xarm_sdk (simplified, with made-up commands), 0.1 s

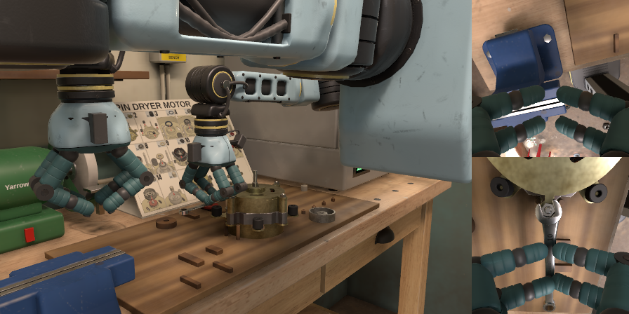R 400 56 91, 0 0 -100, -100 -6 0, 3, tips 19 -10 109, 19 10 109, -19 8 109, -19 -3 105. L 304 338 163, 0 0 -100, -25 -97 0, 10, tips 19 13 109, 19 -13 109, -19 -13 109, -19 13 109. Base. Camera -135 573 318, 67 -72 -18, -74 -68 0
right.set_servo_cartesian([399.8, 56.3, 91.1, -180.0, -0.1, -86.8])
right.set_gripper_position(23)
right.move_thumb(18.6, -9.6, 109.0)
right.move_index(18.6, 9.5, 109.2)
right.move_middle(-18.6, 7.9, 108.9)
right.move_ring(-18.6, -3.2, 104.6)
left.set_servo_cartesian([304.0, 338.5, 163.2, 179.8, -0.2, -14.8])
left.set_gripper_position(74)
left.move_thumb(18.5, 13.0, 108.8)
left.move_index(18.6, -12.9, 109.4)
left.move_middle(-18.6, -12.6, 109.0)
left.move_ring(-18.6, 13.1, 109.2)
base.move(0.0, 0.0, 0.0)

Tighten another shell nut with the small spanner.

right.set_servo_cartesian([403.6, 57.2, 91.6, -180.0, -0.1, -89.8])
right.set_gripper_position(0)
right.move_thumb(18.6, -4.3, 104.9)
right.move_index(18.6, 0.0, 102.2)
right.move_middle(-18.6, -0.8, 101.9)
right.move_ring(-18.6, -0.4, 103.3)
left.set_servo_cartesian([304.4, 338.7, 163.0, 179.9, -0.2, -14.8])
left.set_gripper_position(72)
left.move_thumb(18.5, 13.0, 108.9)
left.move_index(18.6, -13.2, 109.8)
left.move_middle(-18.6, -12.0, 108.4)
left.move_ring(-18.6, 12.6, 108.9)
base.move(0.0, 0.1, 0.0)
